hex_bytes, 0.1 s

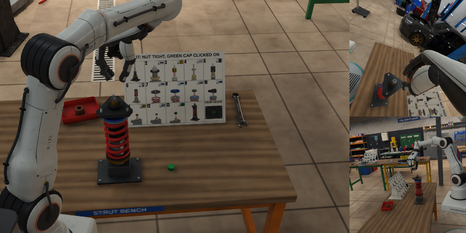R -168 748 1130, -6 100 -4, -94 -4 33, 22, tips 21 45 177, 34 88 178, 9 89 178, -14 57 94, -30 55 85. Base. Camera 1861, 1 63 78, 100 -2 0

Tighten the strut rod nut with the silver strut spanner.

80680C7FE800800800D5B8008008008008008008008008008008008008008008008067E5800
